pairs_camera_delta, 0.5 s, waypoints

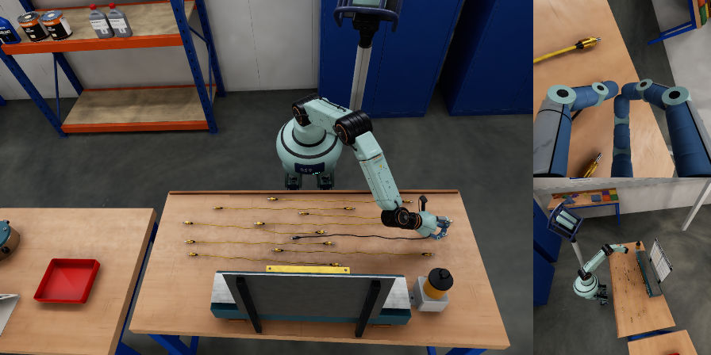R 676 191 1361, 89 20 41, 33 36 -87, 4, tips 0 -13 143, 8 4 141, -7 4 141. Base. Camera 1310, -10 -62 -78

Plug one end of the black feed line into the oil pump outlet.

position x=+4 y=+27 z=+34 grip=+24 thumb thumb_x=+0 thumb_y=-9 thumb_z=+4 index index_x=+12 index_y=+7 index_z=+5 middle middle_x=-12 middle_y=+7 middle_z=+5 | base forward=+0 left=+0 turn_left=+0.0
